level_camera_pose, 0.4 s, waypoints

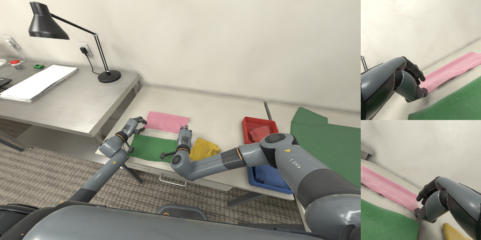R 13 588 390, 2 76 65, 23 -63 74, 18, tips 17 29 123, 25 64 125, 6 64 125, -13 40 66. L -222 588 447, 36 73 57, -18 66 -73, 18, tips 17 -30 124, 25 -64 125, 6 -64 125, -13 -40 67. Base. Head 6 50. Camera 1422, 0 77 64, 100 0 0
R503647347502576565523437574018t500500500i500500500m500500500r500500500 L444647362536573557482566427018t500500500i500500500m500500500r500500500 B500500500 E500500

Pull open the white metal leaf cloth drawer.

Rm500501500 L444647361536573557482566427017
